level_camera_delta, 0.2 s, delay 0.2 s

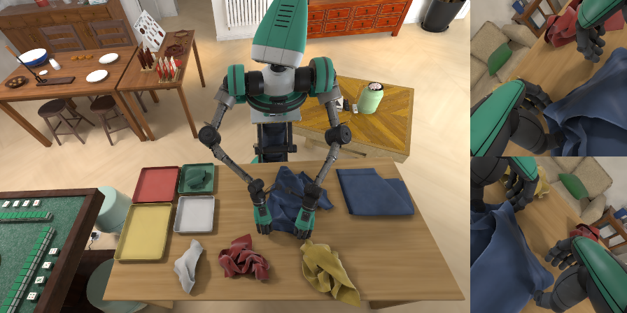R 49 1079 414, 0 100 0, 24 0 -97, 50, tips 15 14 124, 21 80 125, 4 80 125, -12 80 121, -28 82 109. L 198 1077 386, 0 100 0, 38 0 92, 44, tips 16 -17 124, 21 -76 125, 4 -76 125, -13 -77 122, -28 -79 109. Base. Camera 1108, -7 79 61, 100 9 0

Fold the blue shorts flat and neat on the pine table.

R498484501500500500499t500499500i500500500m500501500r500500500l500500500 L501484500500500500501t500500500i500500500m500500501r500500500l500500500 B500500500
